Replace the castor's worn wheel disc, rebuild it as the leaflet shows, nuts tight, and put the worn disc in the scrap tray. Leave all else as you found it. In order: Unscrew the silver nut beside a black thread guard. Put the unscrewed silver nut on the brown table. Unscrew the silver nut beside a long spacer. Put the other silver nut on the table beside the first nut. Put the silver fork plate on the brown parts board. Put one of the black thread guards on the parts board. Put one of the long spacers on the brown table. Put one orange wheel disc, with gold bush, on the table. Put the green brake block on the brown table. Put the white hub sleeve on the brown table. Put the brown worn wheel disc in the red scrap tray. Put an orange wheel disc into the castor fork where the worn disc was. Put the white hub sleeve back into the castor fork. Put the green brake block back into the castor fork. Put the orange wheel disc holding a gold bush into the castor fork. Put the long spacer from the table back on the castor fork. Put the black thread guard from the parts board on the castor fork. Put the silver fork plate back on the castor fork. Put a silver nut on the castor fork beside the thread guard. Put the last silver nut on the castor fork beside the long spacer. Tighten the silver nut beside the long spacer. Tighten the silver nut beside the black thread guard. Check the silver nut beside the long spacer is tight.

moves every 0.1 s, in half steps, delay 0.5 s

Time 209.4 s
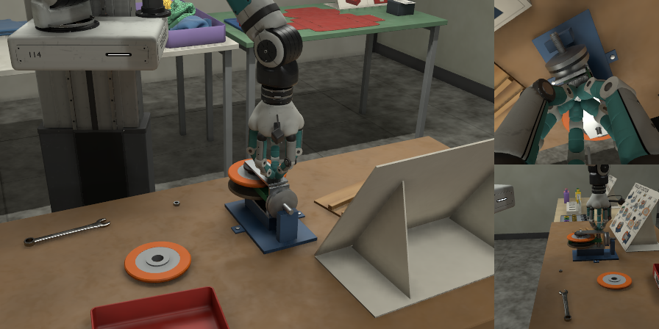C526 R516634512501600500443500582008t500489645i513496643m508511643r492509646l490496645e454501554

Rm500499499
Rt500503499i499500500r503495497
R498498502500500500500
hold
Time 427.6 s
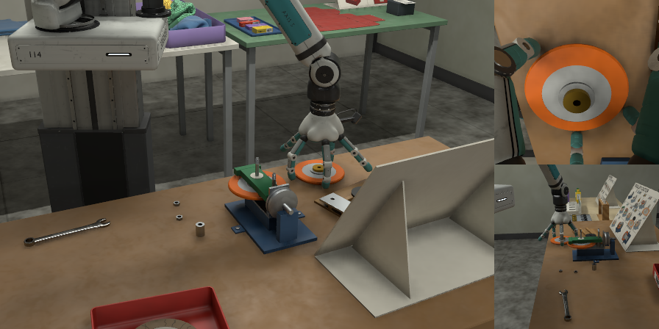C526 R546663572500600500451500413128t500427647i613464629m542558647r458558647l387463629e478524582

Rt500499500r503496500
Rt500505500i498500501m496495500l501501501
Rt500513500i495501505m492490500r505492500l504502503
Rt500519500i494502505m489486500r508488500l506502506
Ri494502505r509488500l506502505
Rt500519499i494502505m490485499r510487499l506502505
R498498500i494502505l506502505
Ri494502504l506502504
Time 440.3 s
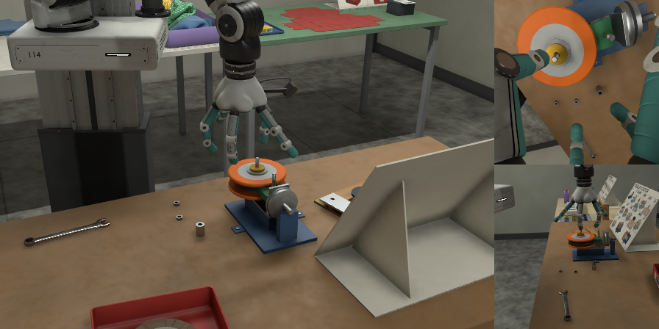C526 R496626519501600500422501437091t500442647i612463630m529541646r470542647l387463629e441487560

R456510470500532500500t500511500m494491500r507491500
R461524474500530500500t500511500m497496500r503495500
R470538482500528502500t500510500m497496500r503495500
R483550490500526502500t500511500m498497500r503496500
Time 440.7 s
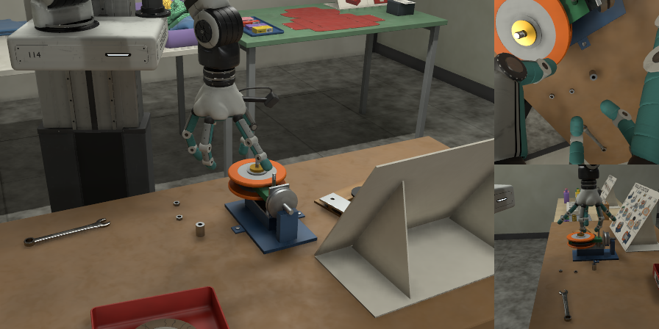C526 R486626511500600500411500454064t500454647i612463630m521529647r478530647l387463629e437486557

R497556495498520500500t500502499m498498499r502497499
R498560500498514500500t500501500m500499500
R498560502498508500500t500503500m499499500r501499500
R497554504t500504499m499498499r502497499l501500500
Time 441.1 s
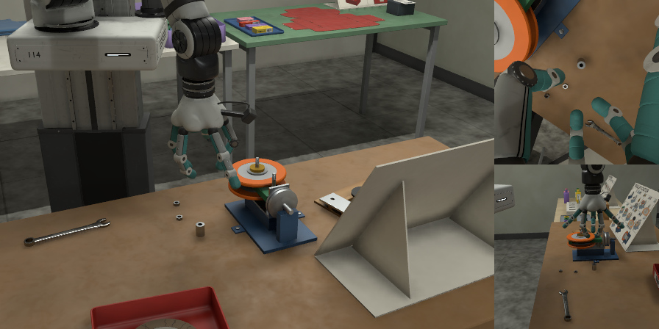C526 R478632505500600501403500476042t500468647i612463630m516522647r483522647l387463629e435489551

R497546504500502498500t500501500m500500501r500501500
R497536504t500501500m500500501r500501500
R498528502t500505498i499500501m498497498r502497498l498500499
R500518502t500499500i500501500m500500499r499500500
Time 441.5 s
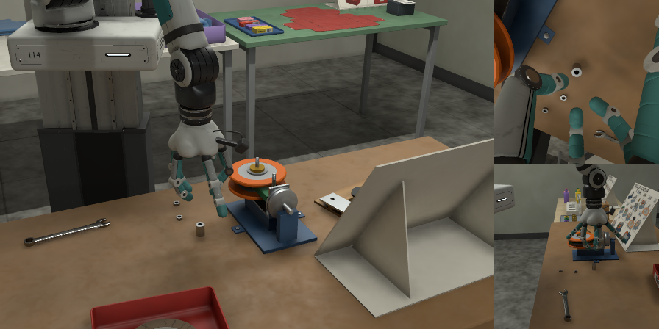C526 R478645504499600500401499488035t500473647i612463630m515520646r486519646l387463629e440496546

R500510502t500499501i500500499m501501500r499501501l496499496
Rt500499501m501502501
hold
Ri502499498
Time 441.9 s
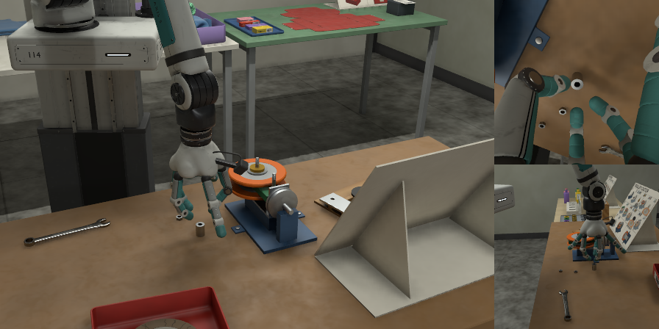C526 R478653505500600501401500489031t500476646i612463630m514519647r487519646l391464633e443502542

hold
hold
R496500501i504499496
R496502499r501499500
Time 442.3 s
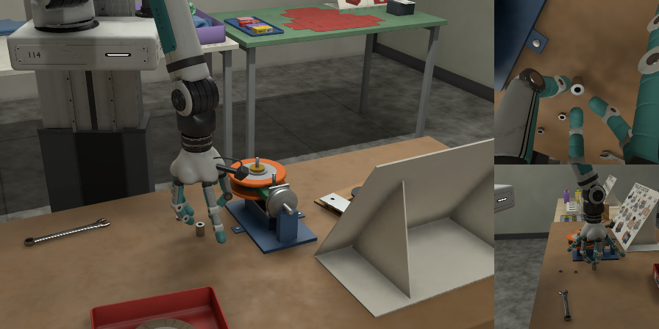C526 R478655505500600500401500488032t500476646i609464633m514520646r486519647l387463629e444503541

R498506500t500503499i503499497m498497499r502497499l502500502
R498510500t500500501i504499496m500500501r500501500l500500501
R498514502r500501500
R496514501t500499500m500500501
R498512500
R498510500t500501500l499500499
R500506500m500500499
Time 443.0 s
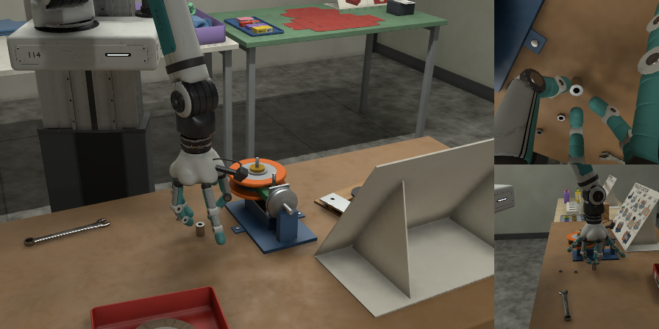C526 R478656504500600500401500488029t500477646i609465633m513519646r487518646l388463629e445505541

R500502500l498499498
hold
hold
Rt500501500r500499500l499500499
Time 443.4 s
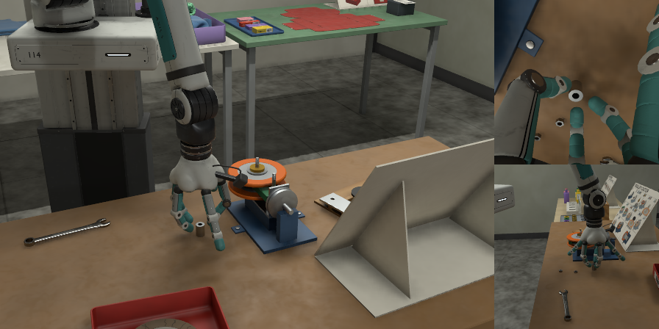C526 R478660504500600500401500488031t500476646i609465633m513519647r486519647l389464631e446507539

Rt500505500m498497500r502496500
Rt500505500r503496500
Rt500505500m498496500r503496500
Rt500505500m497496500r503496500
Rt500505500m497496500r503496500
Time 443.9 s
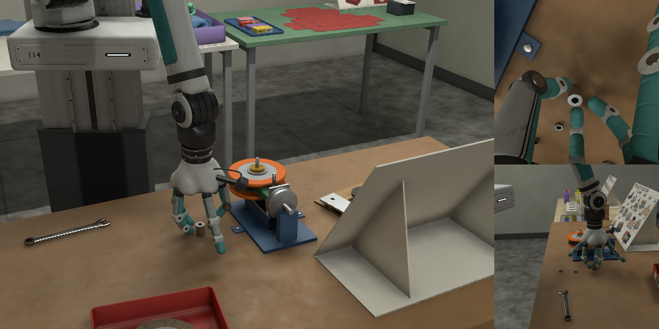C526 R478660504500600500401500488030t500477647i609465633m514519646r486519647l387463629e446507539

Rt500506500m497496500r503496500
Rt500501499m497496500r501499499
Rm497496500
Rt500506497i503499497m498498498r503495497l499500499
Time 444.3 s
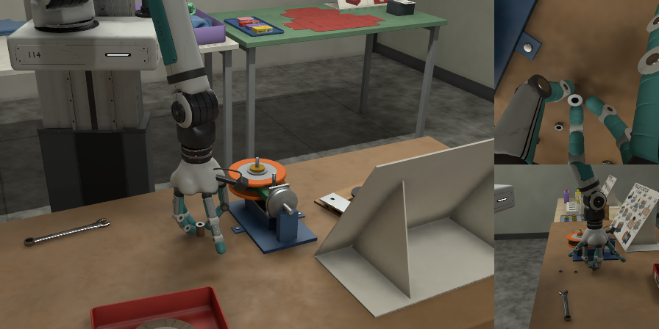C526 R478660504500600500401500488019t500484647i609465633m511515646r489515647l389464631e446507539

Rt500512495i501500499m497496496r506492496l502500501
R498498502t500513494i497501503m496495495r506491495l505502505
Rt500511494i495502504m495493495l506502505
Rt500509495i495502504r506490495l505502504
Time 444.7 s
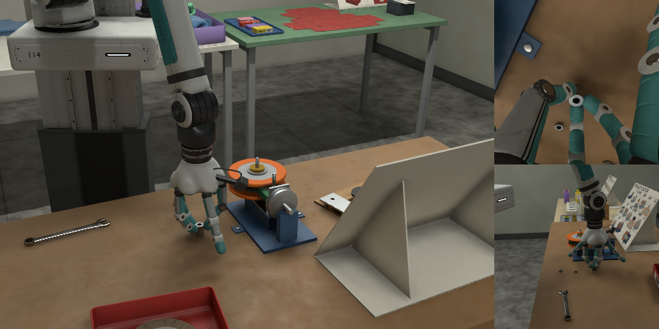C526 R478660504500600500401500488015t500485647i609465633m508512647r490514647l389464631e446507539

Ri495501503l505501503
Ri495501504l505501504
R498494502i495501503l505502504
R497488504i495502503l505502503
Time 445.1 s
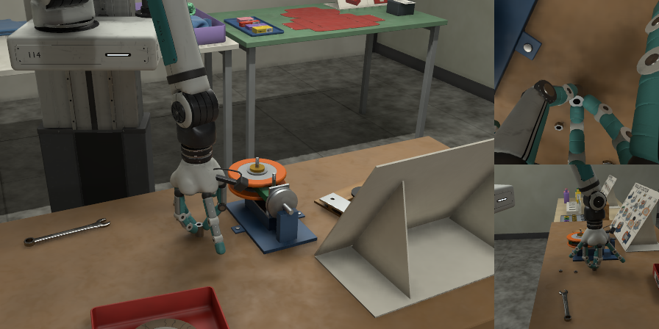C526 R478660504500600500401500488013t500488647i605466636m509512646r491513647l394466636e446507539

R497478504i497501502l501501501
R498466502i497501502
R498452500i497501502l501500500
R498442498i499501501l499499499
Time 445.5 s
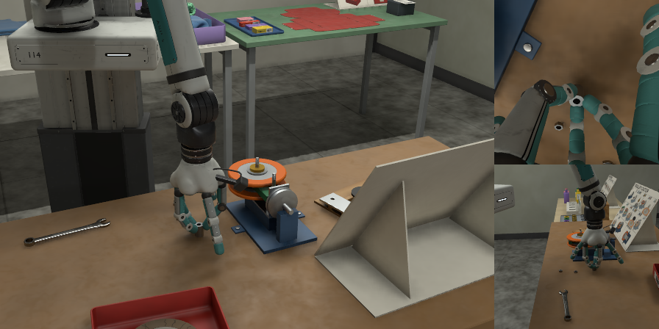C526 R478660504500600500401500488012t500488647i599468640m509512646r491513648l400467640e446507539

R498432500l500500499
R497424504i501500499l502501501
R497420504i502499499l504501502
R499420504t500510495i501499499m494493496r506490494l505502503
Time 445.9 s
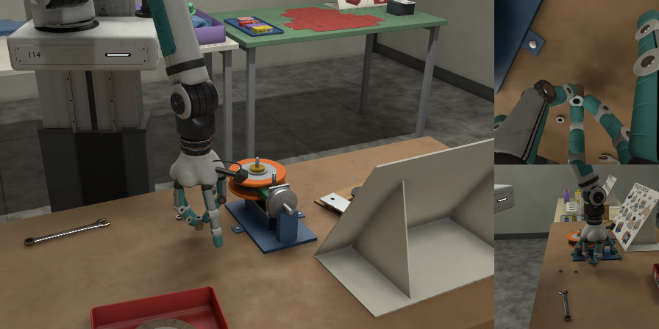C526 R478654504500600500401500488012t500488647i595469643m509512646r491513648l402468641e443502542

R505424505t500511494m493492495r507489493l504501502
R517428506i501500499l504501502
R539448512t500513493i499500500m493492494r508488493
R562472517i498501501l503501501
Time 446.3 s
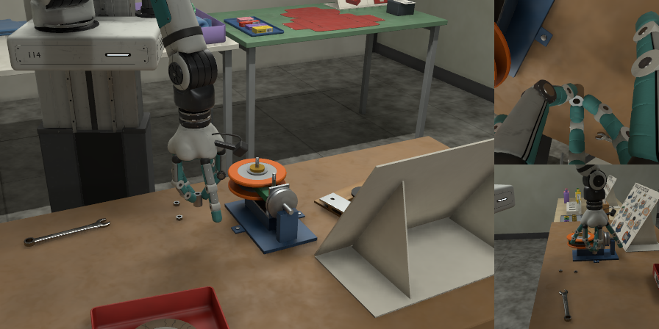C526 R478638504500600500401500488012t500488647i596469643m509512646r491513648l404469642e438492548

R578488517t500510494i497501502m494494495r506490494
R580494517t500510495i496501502m495494496r506491494
R578498517500500500500i498501501
R578498517
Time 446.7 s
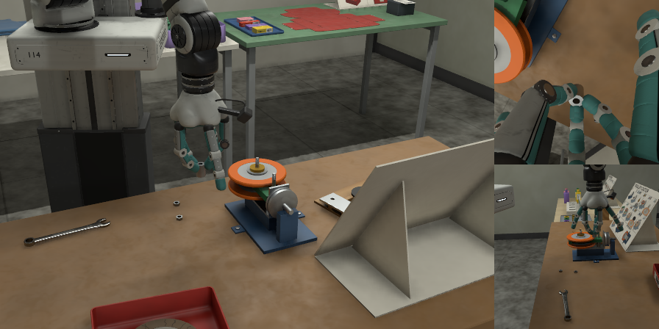C526 R482624505500600500401500488012t500488647i596469642m508511646r491513647l409470644e434486555

R570502516i499500500
R561506515
R543514510i498501501
R525522506
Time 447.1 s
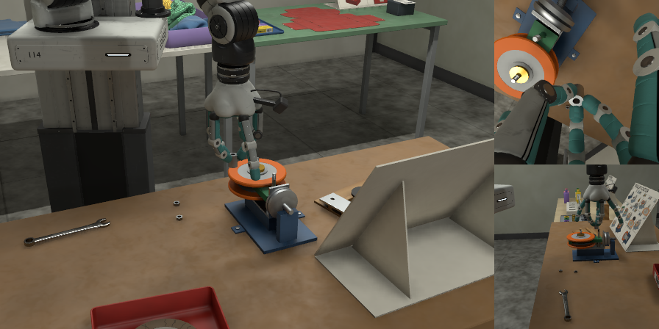C526 R500623508500600500401500488012t500487647i592470644m508511646r491513647l411471645e442490556

R512522504t500511494i498501501m494494495
R503516505
hold
R497500504
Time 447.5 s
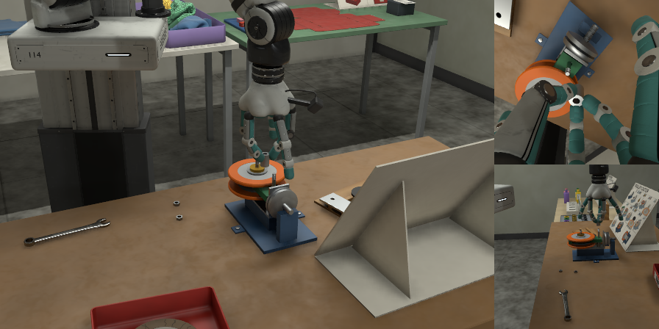C526 R513625511499600500401499488012t500487647i591470644m509511646r491513647l411471645e449496556

hold
hold
hold
R499498504
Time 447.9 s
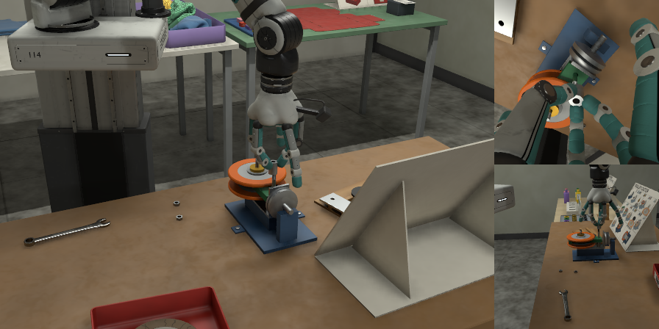C526 R515629511500600500401500488012t500487647i589471645m508512646r491513647l411471645e452499555

R501496506
hold
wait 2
R500498502
hold
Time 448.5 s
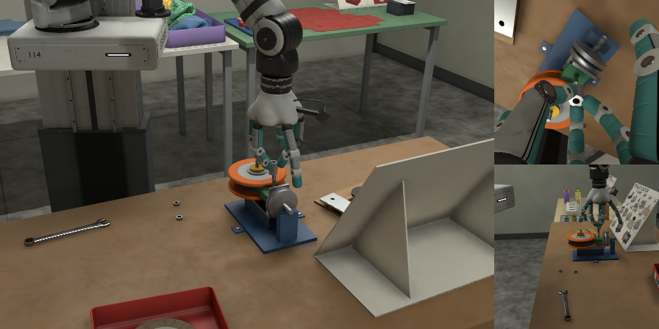C526 R515629512500600500401500488012t500487647i589471645m508512646r491513647l411471645e452499556

R499500504
R499502504
hold
R497502504
hold
R497502504
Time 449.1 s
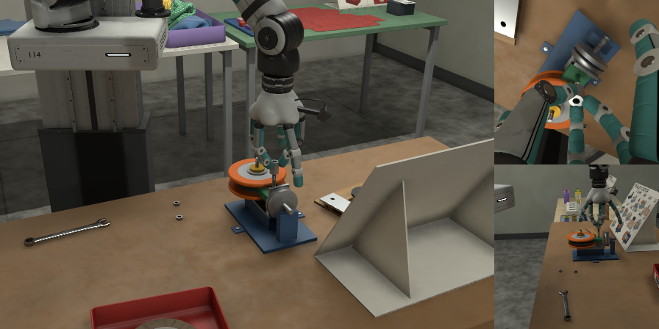C526 R516629512500600500401500488012t500487647i589471645m508512646r491513647l411471645e452499556

R498502502m495494496
R498502502
R498502502
R498502502m495495497
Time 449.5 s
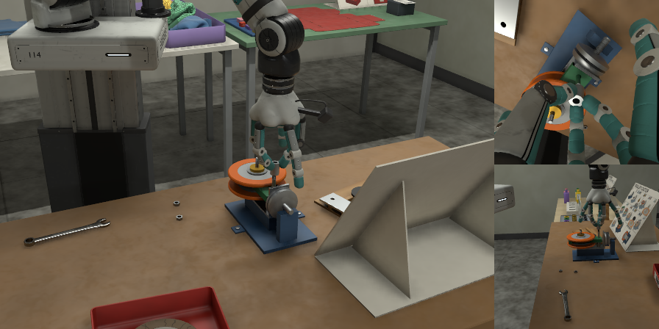C526 R516630512500600500401500488012t500487647i589471645m508512646r491513647l411471645e452499556

R496502499
R496504499
R498504500
R498504502
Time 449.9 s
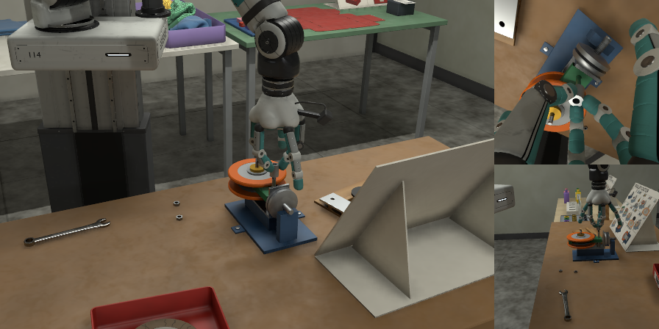C526 R516630512500600500401500488012t500487647i589471645m508512646r491513647l411471645e453500555

R498504502
hold
hold
hold
